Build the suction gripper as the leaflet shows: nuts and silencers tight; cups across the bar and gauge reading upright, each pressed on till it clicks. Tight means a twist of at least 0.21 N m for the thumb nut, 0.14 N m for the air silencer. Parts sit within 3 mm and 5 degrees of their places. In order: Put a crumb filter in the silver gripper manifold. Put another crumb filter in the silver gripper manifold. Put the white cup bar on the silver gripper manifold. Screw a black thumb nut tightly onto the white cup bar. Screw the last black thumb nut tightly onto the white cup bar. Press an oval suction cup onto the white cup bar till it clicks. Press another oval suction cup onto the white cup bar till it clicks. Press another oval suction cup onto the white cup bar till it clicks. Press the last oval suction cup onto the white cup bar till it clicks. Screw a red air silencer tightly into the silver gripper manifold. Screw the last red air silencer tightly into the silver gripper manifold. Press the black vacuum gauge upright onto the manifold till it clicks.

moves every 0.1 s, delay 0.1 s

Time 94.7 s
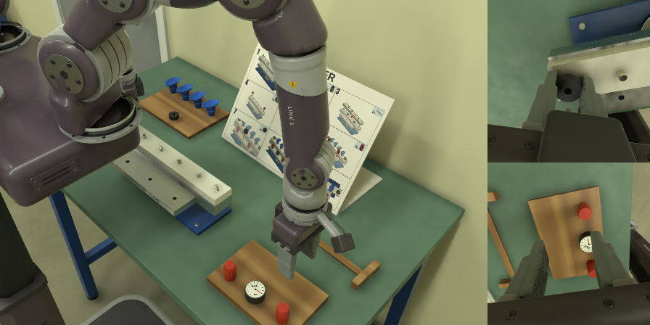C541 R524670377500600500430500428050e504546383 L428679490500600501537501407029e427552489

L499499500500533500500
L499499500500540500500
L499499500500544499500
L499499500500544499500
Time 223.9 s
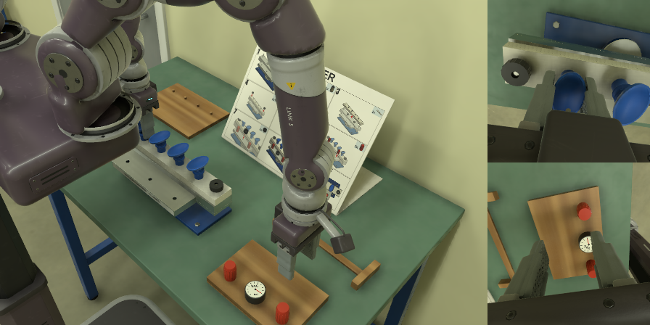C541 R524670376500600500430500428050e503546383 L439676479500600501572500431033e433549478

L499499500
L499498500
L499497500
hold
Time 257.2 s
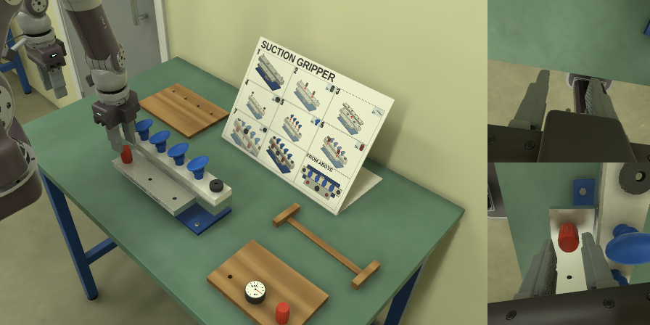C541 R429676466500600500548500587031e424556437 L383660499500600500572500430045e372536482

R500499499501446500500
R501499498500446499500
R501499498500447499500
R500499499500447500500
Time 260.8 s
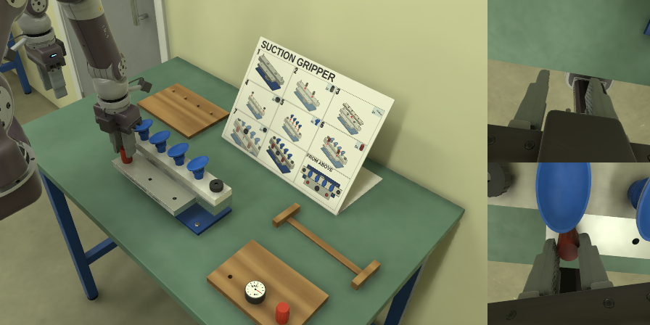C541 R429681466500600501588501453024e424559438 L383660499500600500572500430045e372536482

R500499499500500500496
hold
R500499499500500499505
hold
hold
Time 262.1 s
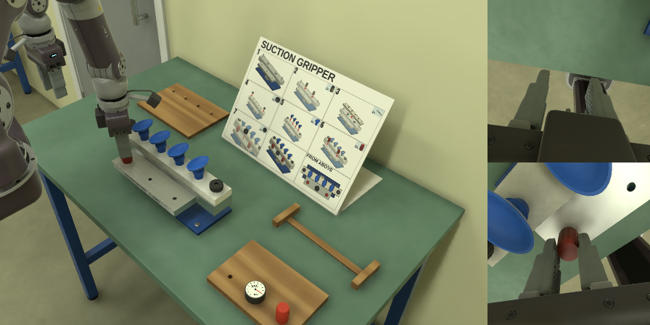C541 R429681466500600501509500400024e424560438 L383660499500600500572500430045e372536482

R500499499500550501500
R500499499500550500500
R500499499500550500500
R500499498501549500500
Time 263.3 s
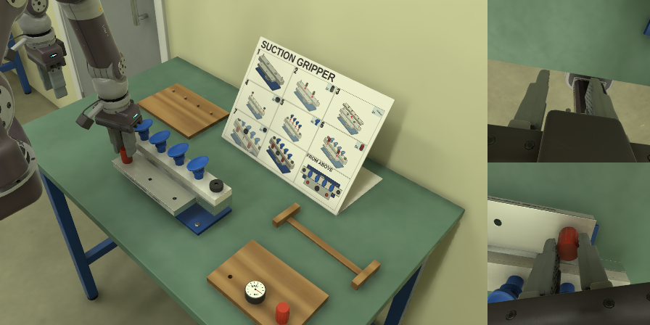C541 R429681466500600501412500547024e424560438 L383660499500600500572500430045e372536482

R500498498500550501500
R500498498501550500500
R500498498500550500500
R499498498500549501500
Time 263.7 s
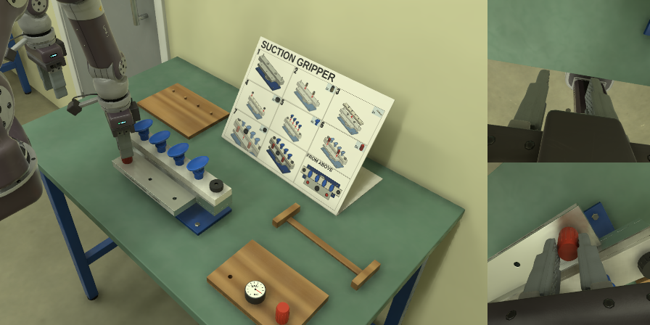C541 R429681466501600500468500595024e424560438 L383660499500600500572500430045e372536482

R500498498501550501500
R500498499501550500500
R500498499500550500500
R500498499501550500500
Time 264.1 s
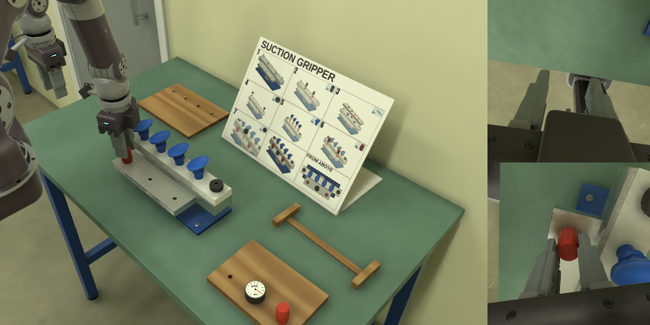C541 R429681466500600500541500591024e424560438 L383660499500600500572500430045e372536482

R499498499501550500500
R500499499500548500500
R500499499500541500500
R500498499501532500500
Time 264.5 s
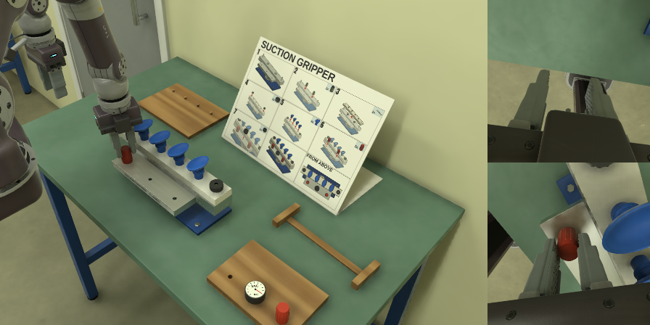C541 R429681466500600500592500539024e424560438 L383660499500600500572500430045e372536482

R500498499501518500500
hold
hold
hold
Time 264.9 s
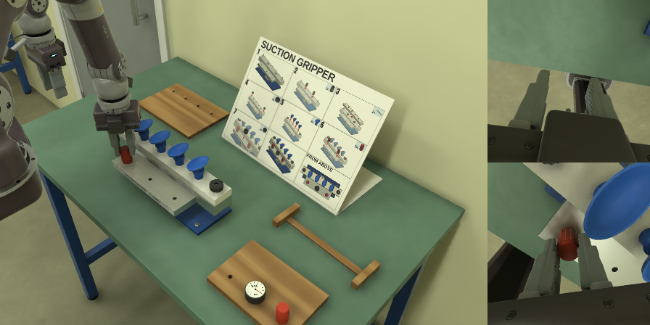C541 R429681466500600500600500510024e424560438 L383660499500600500572500430045e372536482

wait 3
R500497500
hold
hold
R500497500500500500515
R500497500500500500507
R500499498500500500496
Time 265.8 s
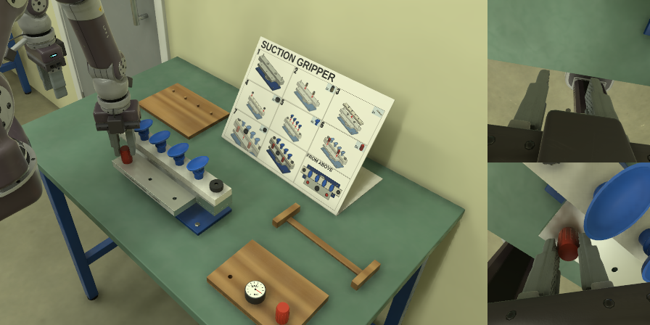C541 R429681467500600500599500510038e424560438 L383660499500600500572500430045e372536482

hold
hold
R500499498501500500497
R500497498
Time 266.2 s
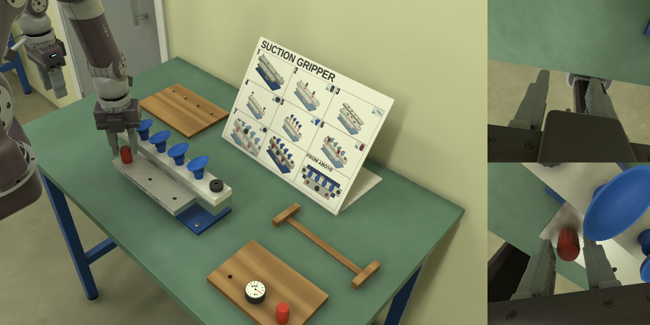C541 R429681467500600500599500510034e424559438 L383660499500600500572500430045e372536482

R500494498
R499491499
R499488499
R500489499500493500500
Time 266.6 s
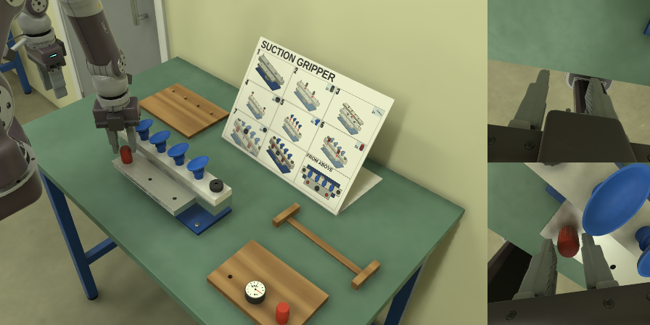C541 R429678467500600501599500510031e424558437 L383660499500600500572500430045e372536482

R500494499499480500500
R500499498499467500500
R500499499500455500500
R500499499500449500500
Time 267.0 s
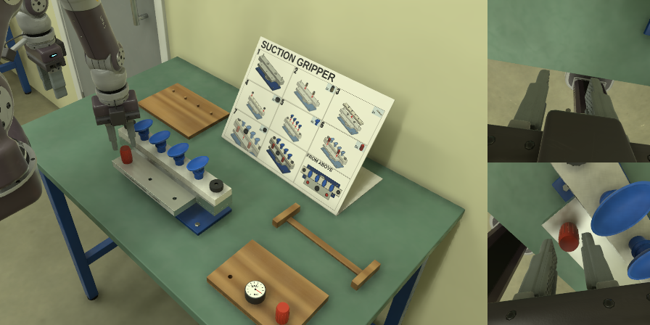C541 R429676467500600500593500537031e423556437 L383660499500600500572500430045e372536482

R500499498500447500500
R500499498500446500500
R500499498500447500500
R500499499500447500500
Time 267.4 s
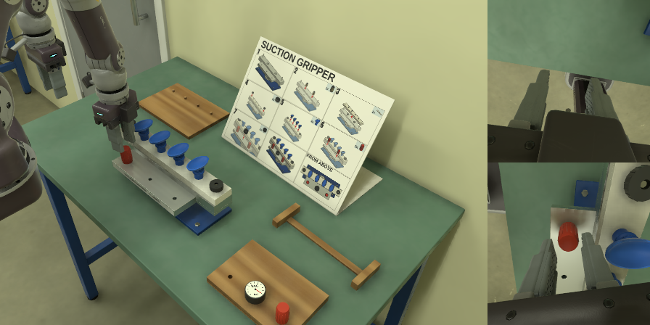C541 R429676466500600500539500592031e424555437 L383660499500600500572500430045e372536482

R500499499500447500500
R500499499500447500500
R501499498500446500500
R501499498500447499500
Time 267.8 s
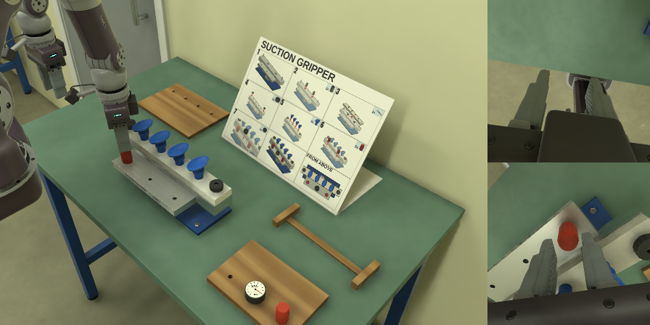C541 R429676466500600500452500588031e424555437 L383660499500600500572500430045e372536482

R500500499500447499500
R499500499500447500500
R500499499500447500500
R500499499500447500500
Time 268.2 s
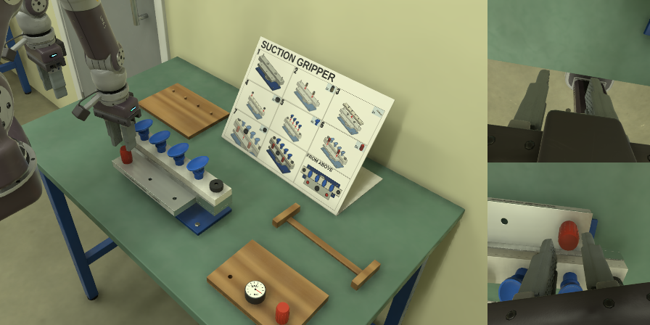C541 R429676466500600500407500536031e423555437 L383660499500600500572500430045e372536482

R500499498500447500500
R500500498500446500500
R500499499500446499500
R500499499500447499500
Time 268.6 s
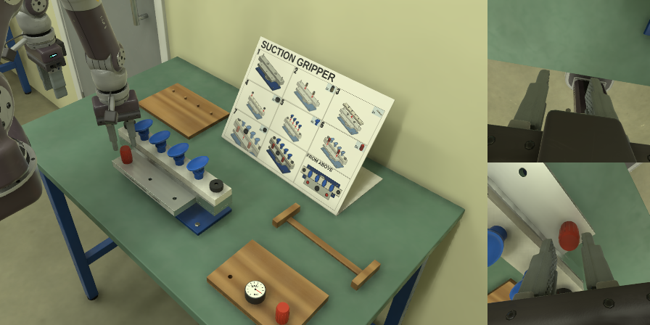C541 R430676466500600500409500458031e424555437 L383660499500600500572500430045e372536482

R500499498500447500500
R500499498500447500500
R500499499500447500500
R500499499500447500500
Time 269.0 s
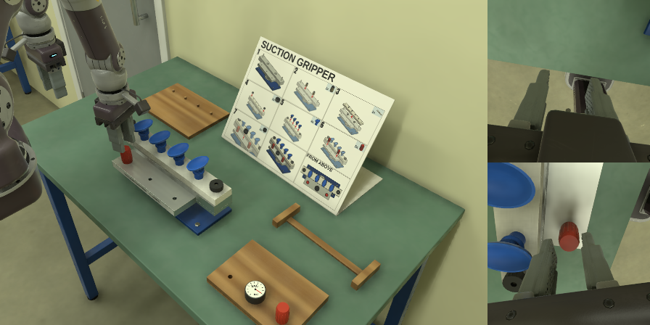C541 R430676466500600500467500406031e424555437 L383660499500600500572500430045e372536482

R500499499501447500500
R500499499501447499500
R500499498500447499500
R500499498500451500500
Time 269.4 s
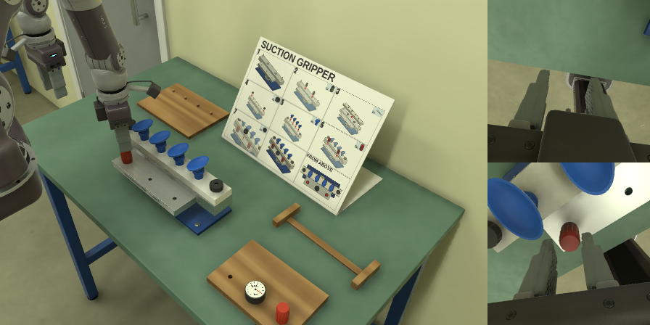C541 R430676467500600501545500411031e424555437 L383660499500600500572500430045e372536482

R500499499500460500500
R500503499500473500500
R500510499500488500500
R500512499
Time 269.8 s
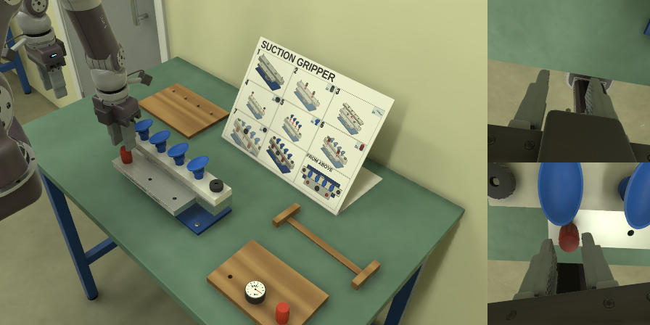C541 R429676467500600500588500452031e424556437 L383660499500600500572500430045e372536482

R500509499
R500505498
hold
hold
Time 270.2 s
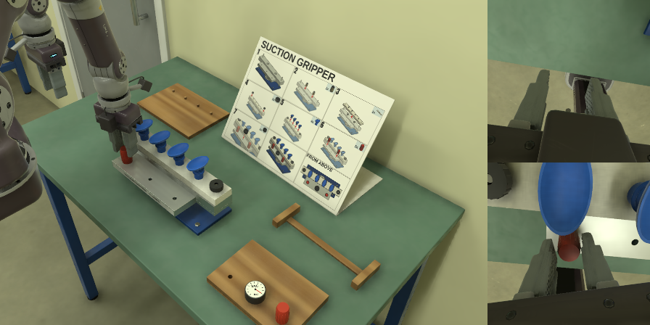C541 R429681467500600500589500454031e424560438 L383660499500600500572500430045e372536482

R500499499
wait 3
R500500498
hold
hold
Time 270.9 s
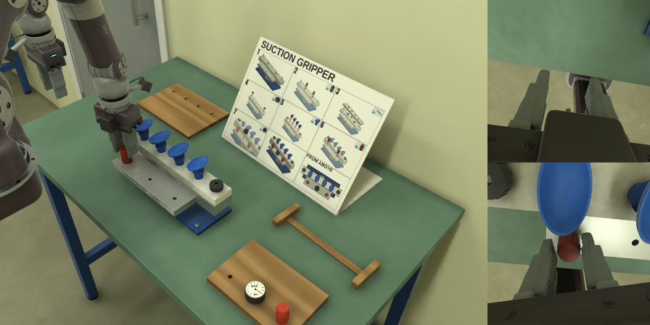C541 R429681467500600500588500453031e424560438 L383660499500600500572500430045e372536482

R500500499
hold
R500499499501500500496
hold
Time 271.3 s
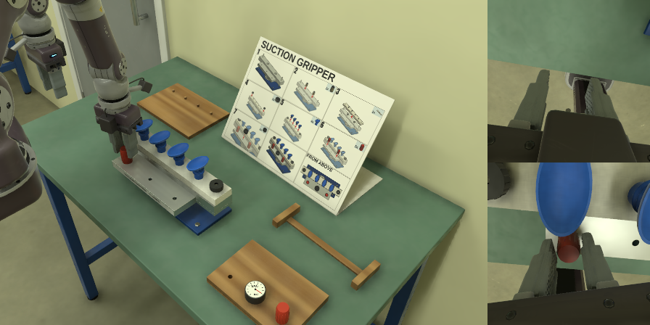C541 R429681467500600500588500453031e424560438 L383660499500600500572500430045e372536482

R500499498500500500496
hold
R500500498500500500496
hold
R500500498500500500496
hold
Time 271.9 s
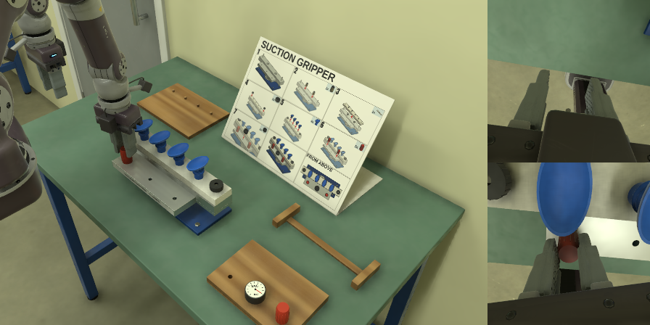C541 R429681467500600501588500453024e424560438 L383660499500600500572500430045e372536482

R500500498500500500505
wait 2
R500499498500512500500
R500499498500526500500
R499499498500538500500
R499499498500545501500
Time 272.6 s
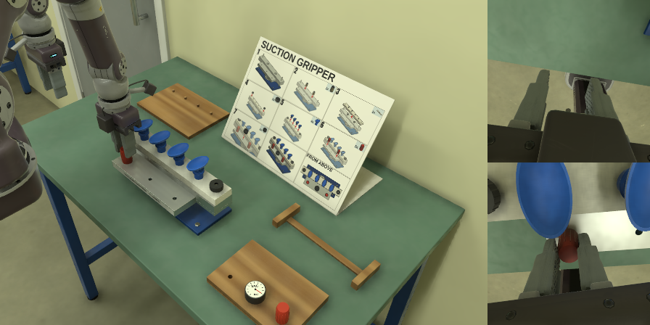C541 R429681467500600501573500432024e424560438 L383660499500600500572500430045e372536482

R499499498500548501500
R499499499500549500500
R499499499500549500500
R499499499501549501500
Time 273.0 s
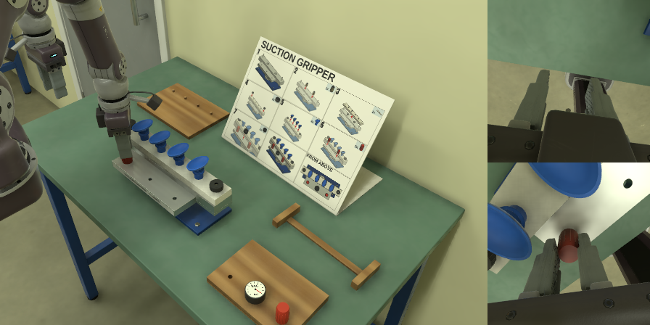C541 R430681467501600500510500401024e424560438 L383660499500600500572500430045e372536482

R499499499501549501500
R499499500500550501500
R499499500500549500500
R499499500501547500500
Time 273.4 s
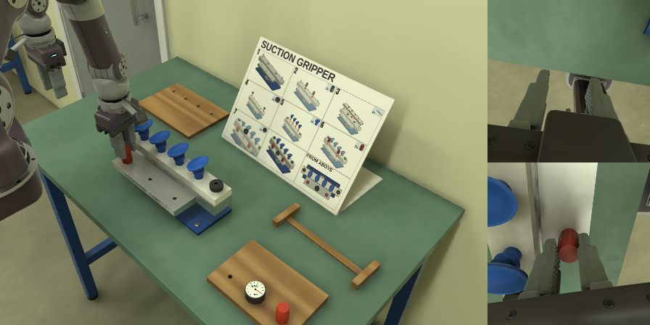C541 R430681466501600500433500426024e424560438 L383660499500600500572500430045e372536482

R499499501501541501500
R499499501501532501500
R499499501501518500500
hold
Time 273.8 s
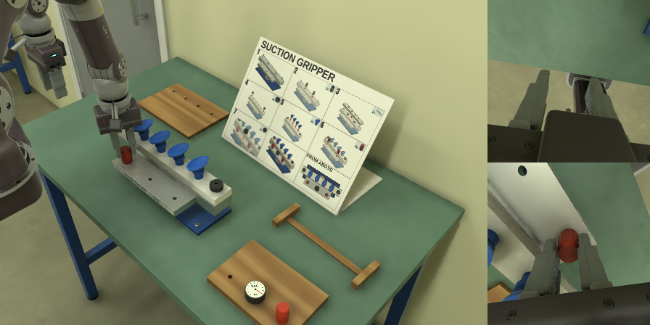C541 R430681466500600500407500463024e424560438 L383660499500600500572500430045e372536482

hold
hold
R499499501501512500500
R500499501501526500500
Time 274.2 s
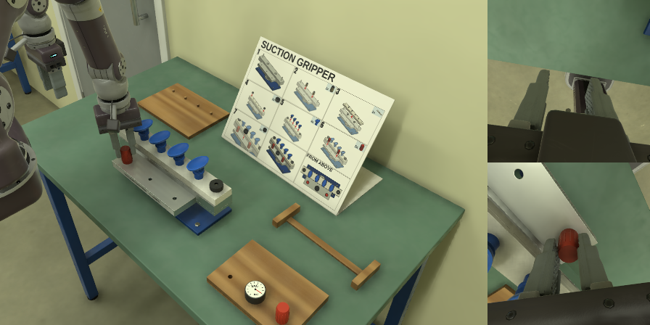C541 R430681466501600500404501472024e424560438 L383660499500600500572500430045e372536482

R500499501501537500500
R500499501501544500500
R500499501501548500500
R500499500501549500500
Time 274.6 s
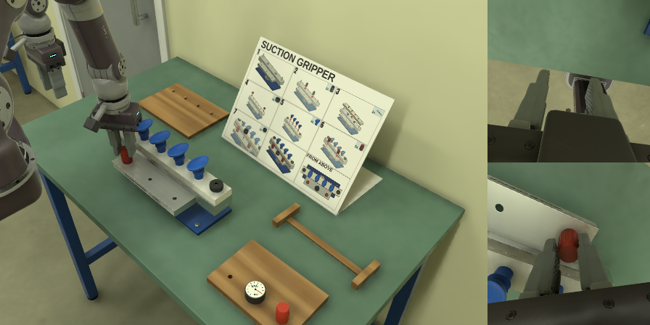C541 R429681466500600500406501534024e424560438 L383660499500600500572500430045e372536482

R501499500501549500500
R501499500501549500500
R501499500501549500500
R502499500501549500500
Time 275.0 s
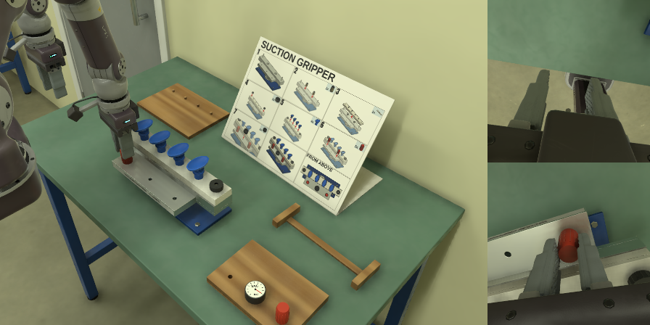C541 R429681466500600500445500584024e424560438 L383660499500600500572500430045e372536482

R502499500501549500500
R502499499501549500500
R502499499501549500500
R502499499501549500500
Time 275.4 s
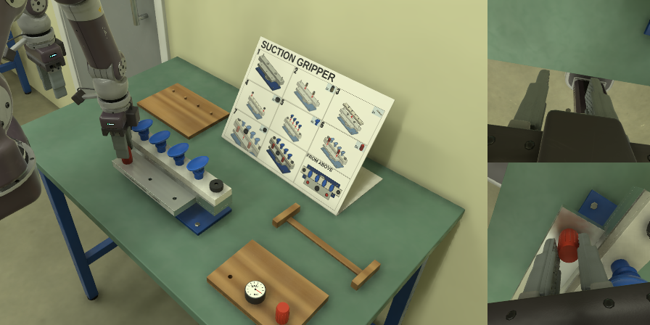C541 R429681466500600500516500599024e424560438 L383660499500600500572500430045e372536482

R502499499501549499500
R502499498501549499500
R501499498500549500500
R501499498500548500500
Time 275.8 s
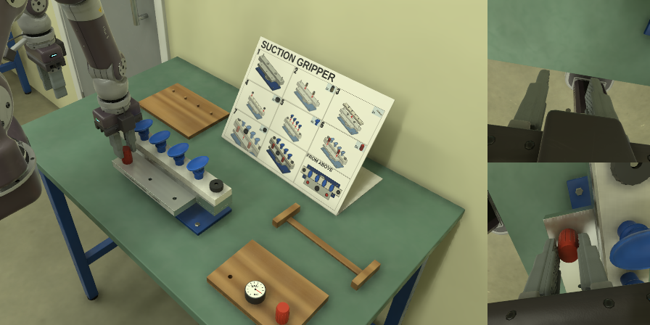C541 R429681467500600500584500555024e424560438 L383660499500600500572500430045e372536482

R501499498500541500500
R501499498500532500500
R501499498500518500500
hold
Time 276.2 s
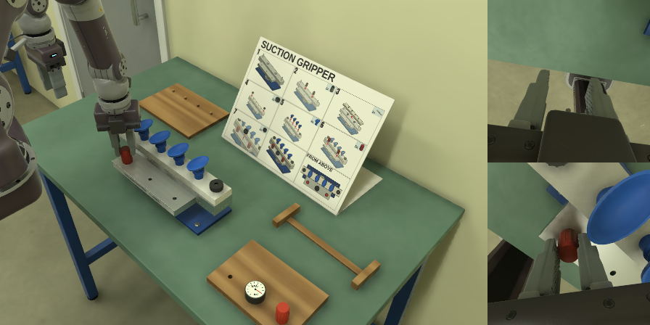C541 R429681467500600501599500510024e424560438 L383660499500600500572500430045e372536482

hold
R500499498500500500514
R500499498500500500507
R500498498500499500496
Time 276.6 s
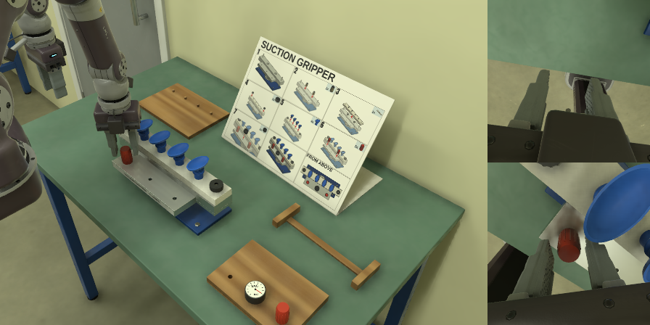C541 R429681467500600500600500509037e424560438 L383660499500600500572500430045e372536482

R500495498
R500492499
R500488499500500500497
R500486499500498500500
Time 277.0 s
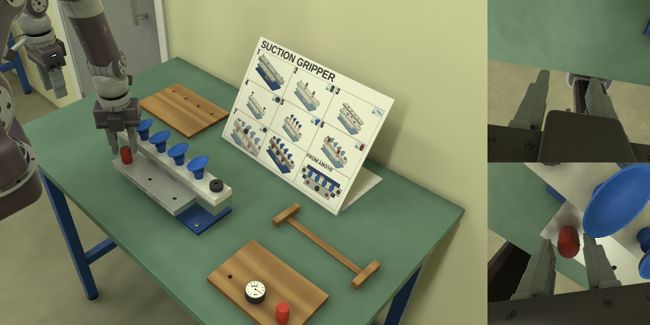C541 R429679467500600500600500510034e424559438 L383660499500600500572500430045e372536482

R500490499500487500500
R500496498500473500500
R500500498500460500500
R500500499500451499500
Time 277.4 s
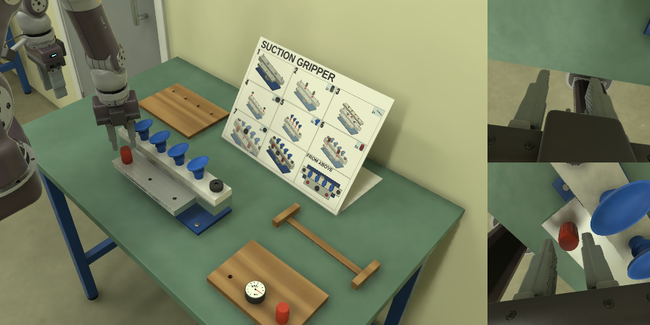C541 R429676466500600500593500537031e424556436 L383660499500600500572500430045e372536482

R500499499500448499500
R500499499500447500500
R500500498500447500500
R500500498500447500500
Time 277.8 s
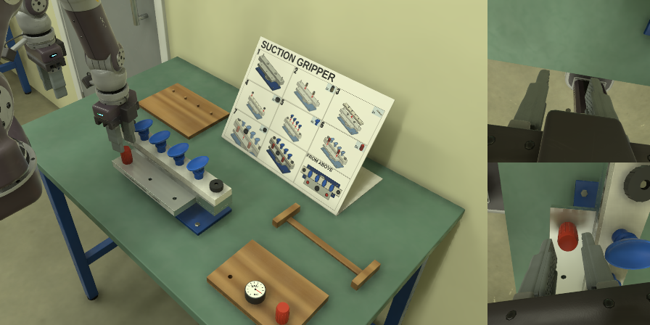C541 R429676466500600501539499592031e423556437 L383660499500600500572500430045e372536482

R500499498500447500500
R500499499500447500500
R500499499500447500500
R500499499500446500500
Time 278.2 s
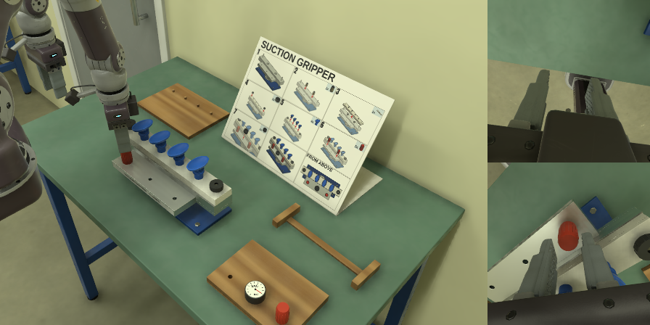C541 R429676466500600501461499592031e424556437 L383660499500600500572500430045e372536482

R500499498500447499500
R500499498500447499500
R500500499500447500500
R500500499500447500500
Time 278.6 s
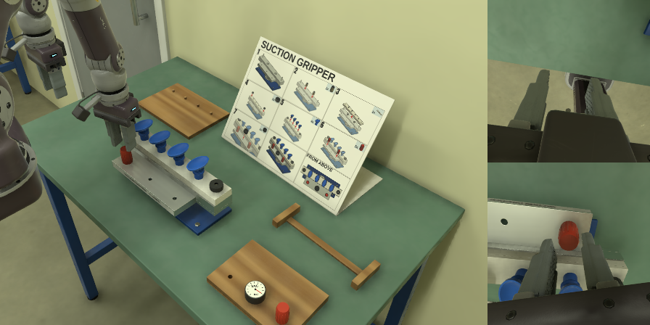C541 R429676466500600501407500536031e423556436 L383660499500600500572500430045e372536482

R500499498500447499500
R500499498500446499500
R500499498500447500500
R500499499500447500500
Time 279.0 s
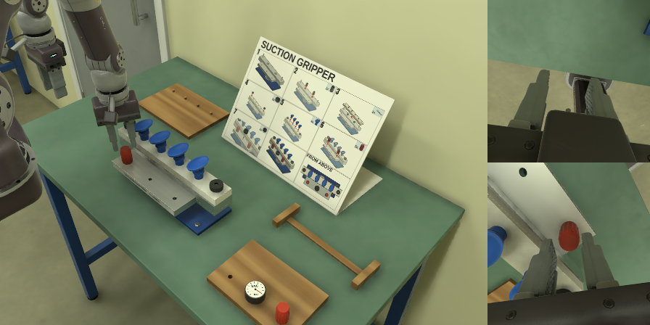C541 R430676466500600501409500458031e423556437 L383660499500600500572500430045e372536482

R500499499500447499500
R500500498500447499500
R500500498500447500500
R500499499500447500500
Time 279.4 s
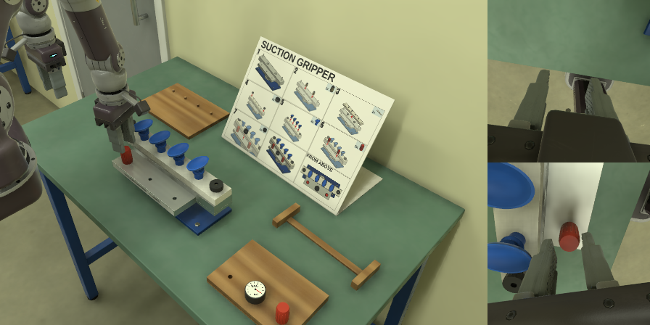C541 R430676466500600500467500406031e424556437 L383660499500600500572500430045e372536482

R500499499500447499500
R500499499500446499500
R499499499500447500500
R500499499500448500500
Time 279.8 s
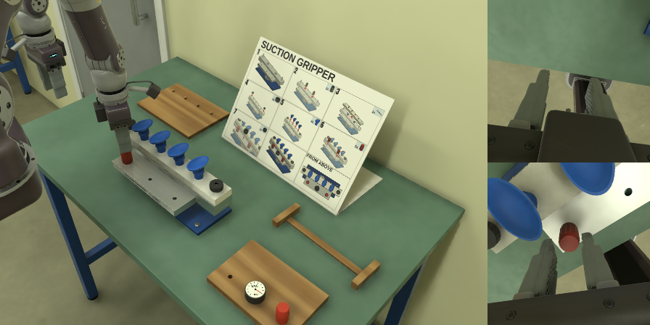C541 R429676467500600500545500411031e423556437 L383660499500600500572500430045e372536482

R500499498501455500500
R500500498501466500500
R500505499500481500500
R500511499
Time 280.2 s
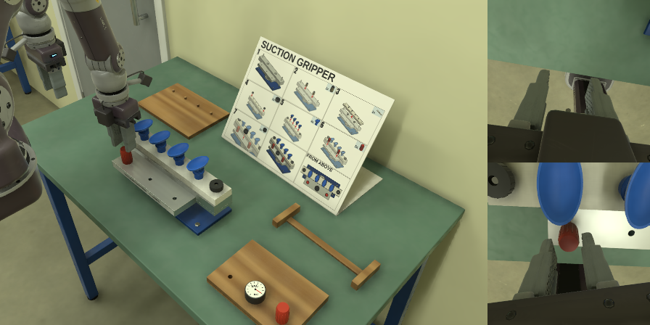C541 R429677467500600501588500452031e424556437 L383660499500600500572500430045e372536482

R500511499
R500508499
R500504499
hold
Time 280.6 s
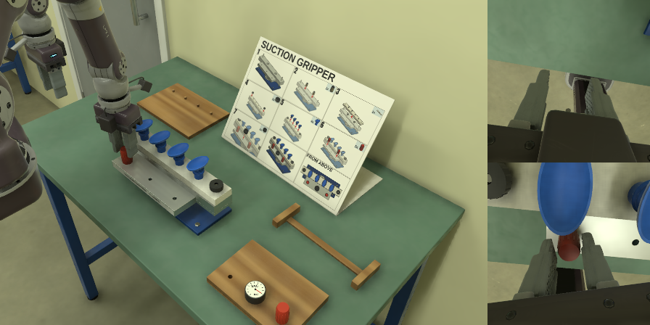C541 R429681467500600500589500454031e424560438 L383660499500600500572500430045e372536482

hold
hold
R500499498500500500494
hold
R500499499500500500494
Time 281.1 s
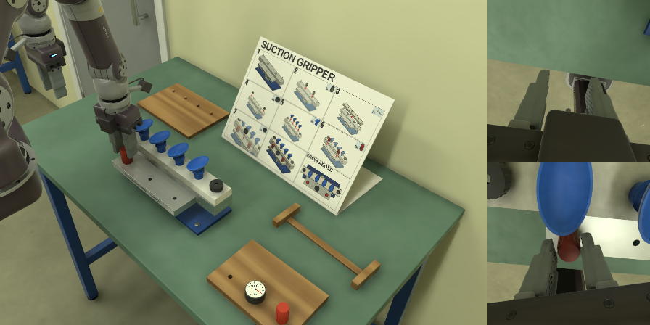C541 R429681467500600500588500453025e424560438 L383660499500600500572500430045e372536482

hold
R500499499501500500494
hold
R500499499500500500500
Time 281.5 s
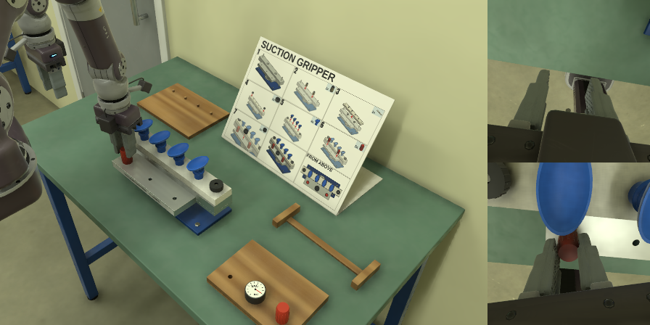C541 R429681467500600501589500453024e424560438 L383660499500600500572500430045e372536482

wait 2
R500499499500513500500
R500499499500528500500
R500499499500540500500
R500499499501548500500
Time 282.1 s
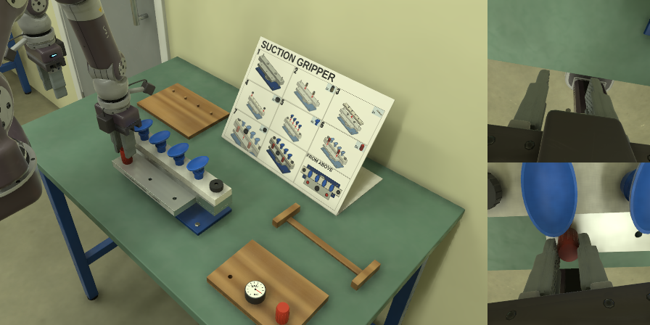C541 R429681467500600500577500436024e424560438 L383660499500600500572500430045e372536482

R500499499501551501500
R500499499500552501500
R500499499500552500500
R500499499501553500500
